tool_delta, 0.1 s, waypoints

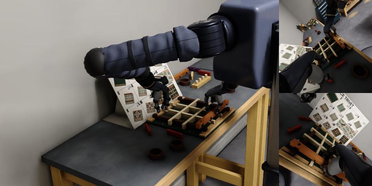R 280 804 1632, -2 100 2, -81 -3 59, 13, tips 15 32 124, 24 61 125, 6 60 124, -10 43 56, -22 42 51. L 48 723 1520, 0 100 0, -63 0 -78, 23, tips 15 -28 124, 24 -66 126, 6 -66 126, -10 -40 66, -21 -39 59. Base. Camera 866, -2 39 92, 100 6 0

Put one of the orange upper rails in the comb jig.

R500500502501500500487t502514496i499492497m500493496r500500500l501499501 L500499500500500500501t500500500i500500500m500499500r500499500l500500499
